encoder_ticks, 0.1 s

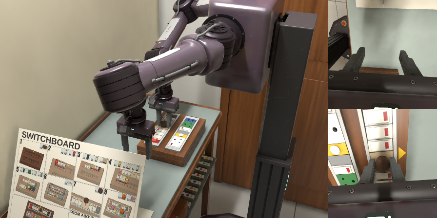R joints 73 20 -111 104 -67 -22 82, 334 -43 89, 0 0 -100, 100 1 0, 29. L joints 96 71 -123 134 -69 -17 -120, 294 260 180, 0 0 -100, 100 2 0, 70. Torso joints 845. Base. Camera -171 1081 935, 35 -77 -53, -91 -40 -1
2884,2279,787,3234,1280,1803,2980,29,3146,2857,648,3574,1267,1855,685,70,845,0,0,2048

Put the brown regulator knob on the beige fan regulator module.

2882,2279,785,3228,1285,1803,2975,0,3146,2857,648,3574,1267,1856,684,70,845,0,0,2048
